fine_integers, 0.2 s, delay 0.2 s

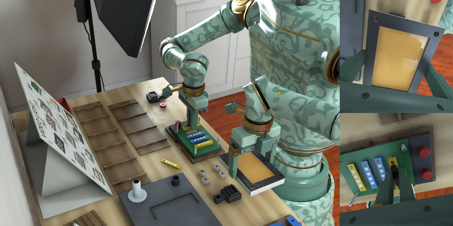R 373 -111 61, 1 0 -100, 3 -100 0, 11. L 378 218 149, 0 1 -100, -100 -3 0, 99. Base. Camera 869 811 825, -34 -75 -57, -91 42 -1
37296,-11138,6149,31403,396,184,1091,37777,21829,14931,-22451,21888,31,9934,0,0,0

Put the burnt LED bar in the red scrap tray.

41175,-14692,9772,31398,-87,1234,763,37770,21829,14988,-22449,21887,29,8659,0,1,1
